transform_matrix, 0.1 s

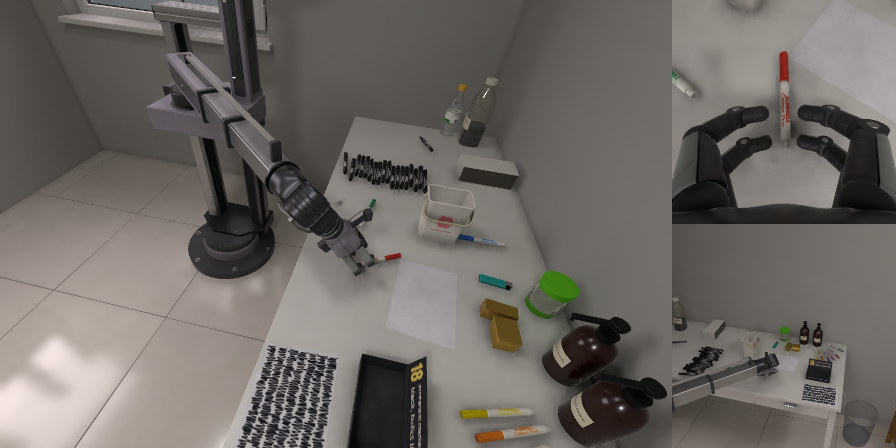R 584 755 31, -30 53 -79, 87 50 0, 28, tips 18 -22 131, 18 22 131, -18 22 131, -18 -22 130. Camera 1107 750 606, -73 -10 -67, -21 98 7
matrix: -0.398 0.866 -0.304 0.584 0.688 0.500 0.525 0.755 0.607 0.000 -0.795 0.031; gripper: 0.028; thumb: 0.018 -0.022 0.131; index: 0.018 0.022 0.131; middle: -0.018 0.022 0.131; ring: -0.018 -0.022 0.130

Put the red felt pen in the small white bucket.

matrix: -0.421 0.866 -0.270 0.585 0.727 0.500 0.470 0.756 0.543 0.002 -0.840 0.019; ring: -0.018 -0.022 0.131
